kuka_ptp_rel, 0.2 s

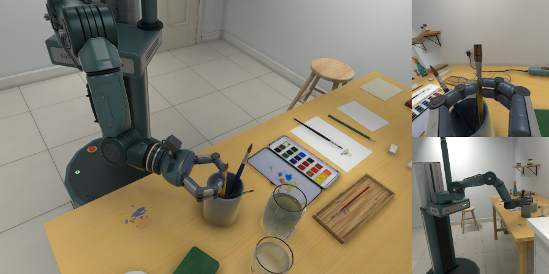R joints -14 -24 69 86 138 72 -63, 532 477 159, 22 98 1, 96 -21 -17, 3, tips 0 -10 108, 10 7 109, -10 7 109. Torso joints 630. Camera 879 453 582, -74 -5 -67, -15 99 9

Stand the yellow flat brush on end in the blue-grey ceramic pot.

PTP_REL {A1 -0.51, A2 0.51, A3 3.39, A4 -2.07, A5 0.28, A6 0.98, A7 -0.93}
GRIP(0.0)
